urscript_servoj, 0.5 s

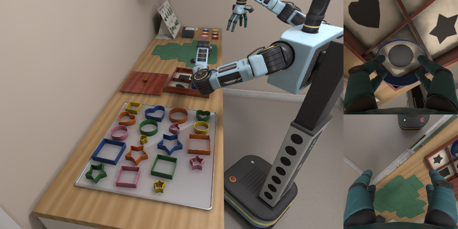R joints 96 30 -68 73 -93 115 134, 540 -180 1161, 0 0 -100, 0 100 0, 112, tips 19 -66 131, 19 66 131, -19 66 131, -19 -66 131. L joints 53 40 -58 99 -116 100 -41, 481 182 915, 0 0 -100, 0 -100 0, 65, tips 19 42 131, 19 -39 131, -19 -39 131, -19 41 131. Torso joints 730. Base. Camera -300 1040 1589, 61 -49 -63, -63 -77 0
servoj([1.6699, 0.5223, -1.1820, 1.2794, -1.6164, 2.0136, 2.3351]) # right
rq_move(0) # right
set_thumb([0.019, -0.066, 0.131]) # right
set_index([0.019, 0.066, 0.131]) # right
set_middle([-0.019, 0.066, 0.131]) # right
set_ring([-0.019, -0.066, 0.131]) # right
servoj([0.9324, 0.6900, -1.0062, 1.7252, -2.0319, 1.7493, -0.7151]) # left
rq_move(107) # left
set_thumb([0.019, 0.042, 0.131]) # left
set_index([0.019, -0.039, 0.131]) # left
set_middle([-0.019, -0.039, 0.131]) # left
set_ring([-0.019, 0.041, 0.131]) # left
set_torso([0.730])
set_base([0.000, 0.000, 0.0000])

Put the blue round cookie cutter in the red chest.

servoj([1.6700, 0.5213, -1.1824, 1.2776, -1.6169, 2.0134, 2.3342]) # right
servoj([0.8962, 0.6867, -1.0338, 1.6988, -2.0670, 1.6892, -0.7280]) # left
rq_move(0) # left
set_thumb([0.021, 0.074, 0.123]) # left
set_index([0.019, -0.086, 0.116]) # left
set_middle([-0.019, -0.085, 0.116]) # left
set_ring([-0.019, 0.085, 0.116]) # left
set_base([0.000, 0.000, -0.0004])
